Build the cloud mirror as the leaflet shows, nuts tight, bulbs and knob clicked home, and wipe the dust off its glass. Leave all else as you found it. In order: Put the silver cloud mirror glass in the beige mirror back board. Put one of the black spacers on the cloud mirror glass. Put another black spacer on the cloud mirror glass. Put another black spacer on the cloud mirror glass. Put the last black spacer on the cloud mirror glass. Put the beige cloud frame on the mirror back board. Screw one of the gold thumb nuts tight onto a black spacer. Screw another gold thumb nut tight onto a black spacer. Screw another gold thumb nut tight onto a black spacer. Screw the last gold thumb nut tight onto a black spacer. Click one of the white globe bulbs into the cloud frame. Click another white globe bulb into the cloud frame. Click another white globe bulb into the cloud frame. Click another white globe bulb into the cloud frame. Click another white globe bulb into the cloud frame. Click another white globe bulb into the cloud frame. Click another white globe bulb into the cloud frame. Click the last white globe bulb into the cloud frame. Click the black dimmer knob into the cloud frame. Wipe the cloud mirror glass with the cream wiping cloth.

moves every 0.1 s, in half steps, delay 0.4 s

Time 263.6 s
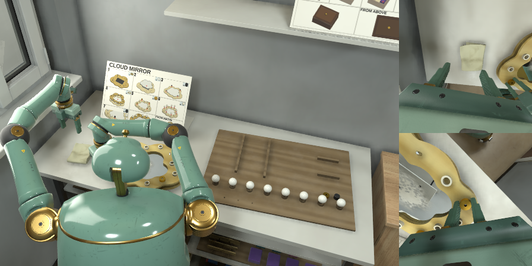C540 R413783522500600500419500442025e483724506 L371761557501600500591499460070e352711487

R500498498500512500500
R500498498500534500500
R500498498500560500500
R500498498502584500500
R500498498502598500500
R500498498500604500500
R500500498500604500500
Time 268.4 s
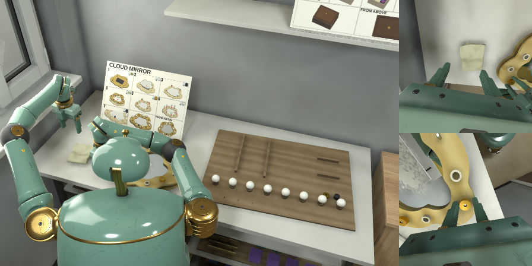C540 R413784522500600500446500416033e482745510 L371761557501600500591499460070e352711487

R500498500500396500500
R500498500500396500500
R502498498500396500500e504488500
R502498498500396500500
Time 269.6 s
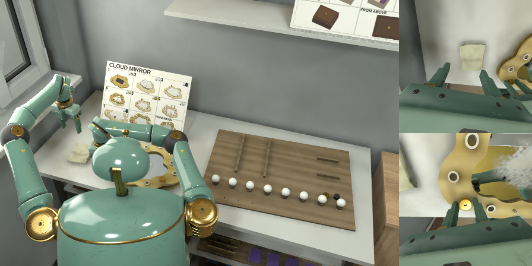C540 R413784522500600500600500503033e484734509 L371761557501600500591499460070e352711487

R500498498500396500500e500494498
R500498500500396500500
R500498500500398500500
R500498500500398500500
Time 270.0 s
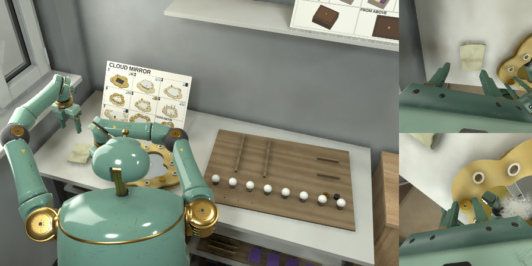C540 R413784522500600500568500573033e484730508 L371761557501600500591499460070e352711487

R500498498498396500500
R500498498498396500500
R500498498500396500500
R500498498500396500500
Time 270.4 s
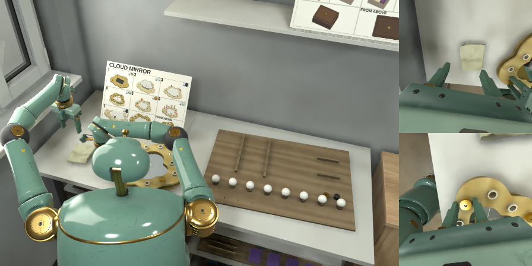C540 R413784522500600500496500600033e484728508 L371761557501600500591499460070e352711487

R500498498500396500500
R502500498500396500500
R502500500500396500500
R500498500498398500500
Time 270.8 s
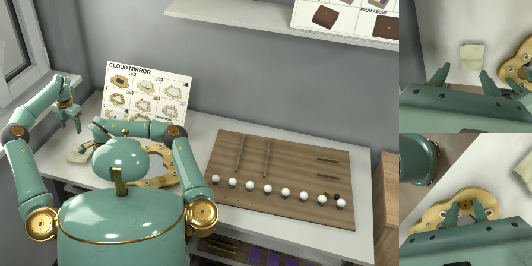C540 R413784522501600500426500567033e483726507 L371761557501600500591499460070e352711487

R500498498498408500500e500502500
R500498498500428500500
R502500500500456500500
R500500500500482500500
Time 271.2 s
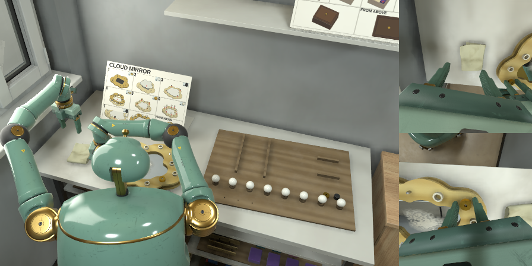C540 R413784522500600500400500494033e484724506 L371761557501600500591499460070e352711487

R500498498
hold
R500498498500500500495
hold
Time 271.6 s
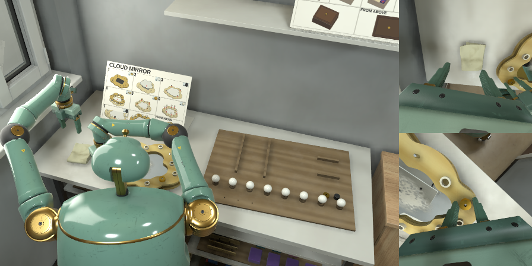C540 R413784522500600500417500444033e483724506 L371761557501600500591499460070e352711487

hold
hold
R502498498502500500472
hold
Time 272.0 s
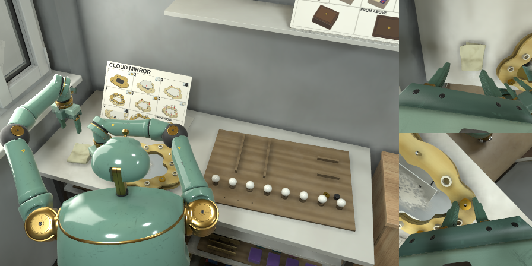C540 R413783522500600500419500442031e483724506 L371761557501600500591499460070e352711487

hold
hold
hold
hold
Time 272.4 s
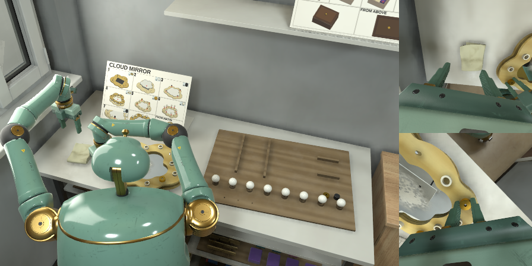C540 R413784522500600500419500442023e483724506 L371761557501600500591499460070e352711487

R500498498500512500500
R500498498500534500500
R500498498500560500500
R500498498500584500500
R500498498500598500500
R500498498500604500500
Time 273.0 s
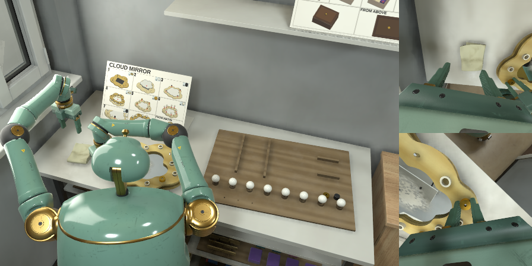C540 R413784522500600500415500448023e483724506 L371761557501600500591499460070e352711487

R500500498500604500500
R500500498500604500500
R500500498500604500500e500512504
R500500498500604500500
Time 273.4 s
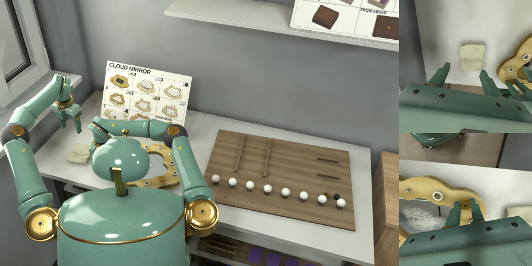C540 R413784522500600500401500510023e483725506 L371761557501600500591499460070e352711487

R500500498500604500500
R500500498500604500500
R500500498500604500500
R500500498500604500500e498516504
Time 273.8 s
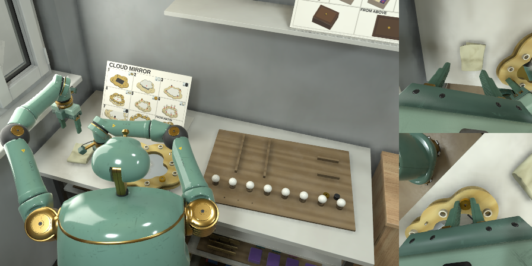C540 R413784522500600500445500584023e484727507 L371761557501600500591499460070e352711487

R500500498500604500500
R500500498500604500500
R500500498500604500500
R500500498500604500500
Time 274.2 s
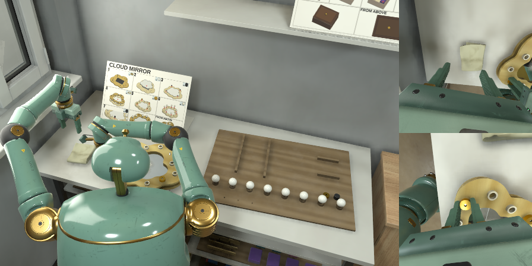C540 R413784522500600500511500599023e484728508 L371761557501600500591499460070e352711487

R500500498500602500500
R500500498500604498500
R500500498500604498500e496520504
R500500498500604500500
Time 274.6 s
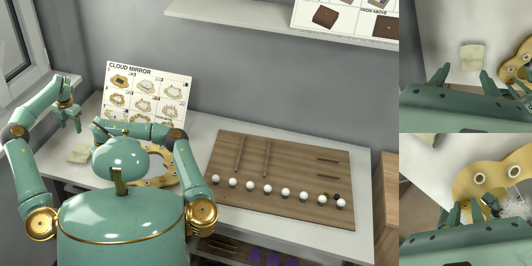C540 R413784522500600500579500562023e484731508 L371761557501600500591499460070e352711487

R500500498500604500500
R500500498500604500500
R500500498500604500500
R500500498500602500500
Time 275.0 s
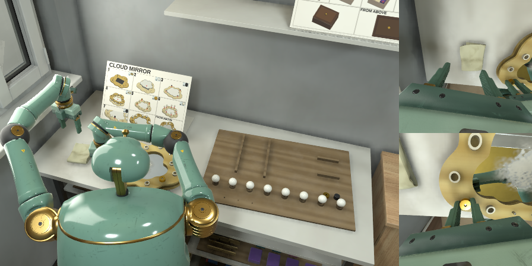C540 R413784522500600500599500487023e484734509 L371761557501600500591499460070e352711487

R500500498500604500500
R500500498500604500500
R500500498500604500500e494524500
R500500498500604500500
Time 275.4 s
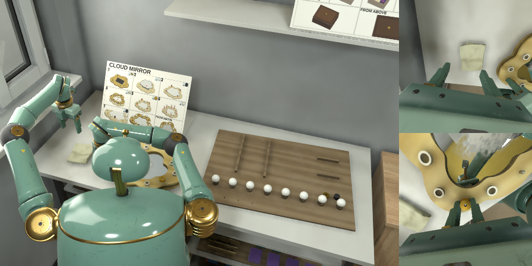C540 R413784522500600500561500421023e484738510 L371761557501600500591499460070e352711487

R500500498500592500500
R500500498500572500500
R500500498500544500500
R500500498500518500500
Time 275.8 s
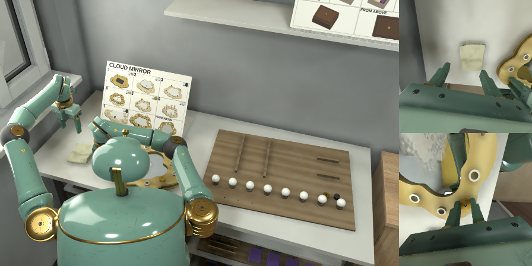C540 R413784522500600500486500401023e483742510 L371761557501600500591499460070e352711487

hold
hold
R500500498500500500500
hold
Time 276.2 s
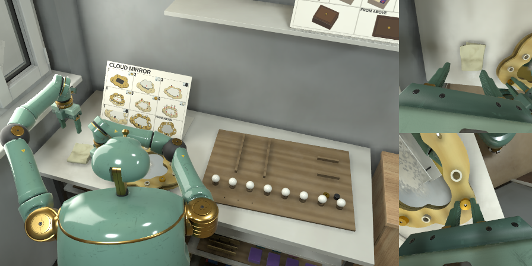C540 R413784522500600500444500417023e482745510 L371761557501600500591499460070e352711487

hold
R500500498500500500515
R500498498500500500510
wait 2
R502498498500488500500
R502498498500468500500
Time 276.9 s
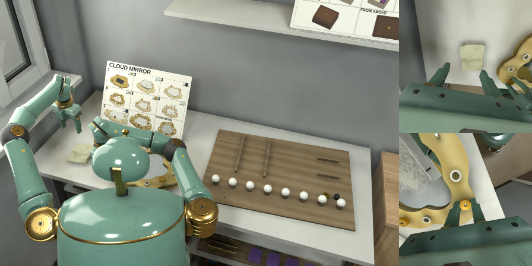C540 R413784522500600500443500418038e482745510 L371761557501600500591499460070e352711487

R500500500500442500500
R500498500500416500500
R500498500500402500500
R500498498500398500500
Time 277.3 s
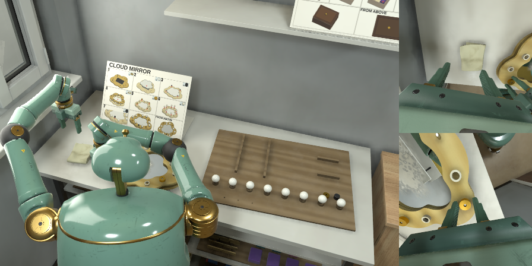C540 R413784522500600500446500416033e482745510 L371761557501600500591499460070e352711487

R500498498500396500500e502486500
R500498498500396500500
R502498500500398500500
R502498500500398500500
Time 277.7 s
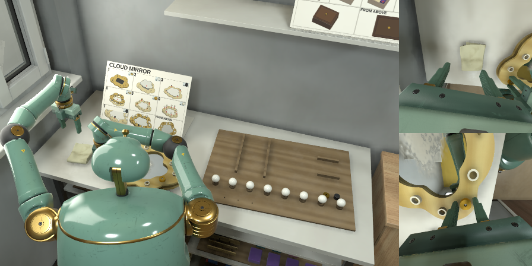C540 R413784522500600500501500400033e483741510 L371761557501600500591499460070e352711487

R500498498500398502500
R500498498500396502500
R502498498500398500500
R500498498500398500500
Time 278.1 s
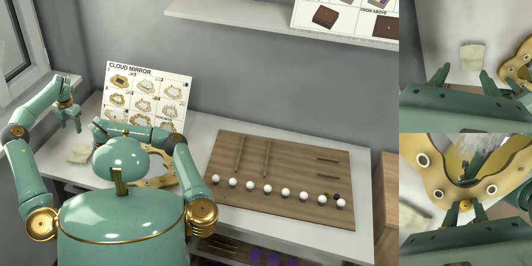C540 R413784522501600500572499430033e483737510 L371761557501600500591499460070e352711487

R500498500500398500500
R500500500500398500500
R500500498500398500500e500494498
R500498498500396500500
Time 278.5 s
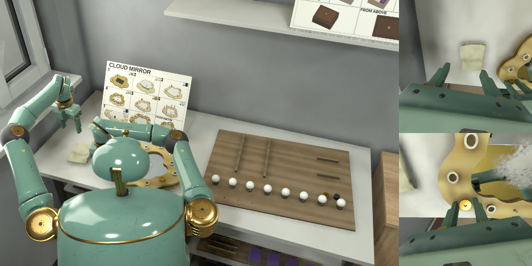C540 R413784522500600500600500501033e484733509 L371761557501600500591499460070e352711487

R500498498500396500500
R500498500500396500500
R500498500498398500500
R502498498498398500500
